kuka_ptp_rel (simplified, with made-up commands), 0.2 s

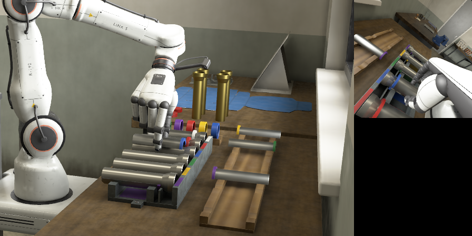R joints -30 -14 123 -67 112 89, 385 49 69, -1 1 -100, -1 -100 -1, 21, tips 22 36 177, 22 94 178, 9 64 89, -15 61 79, -31 60 73. Torso joints 342. Camera 750 -1450 495, -20 95 -23, 97 22 5

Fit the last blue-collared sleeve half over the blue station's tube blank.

PTP_REL {A1 0.13, A2 -0.09, A3 0.66, A4 1.03, A5 -1.43, A6 1.08}
GRIP(6.1)
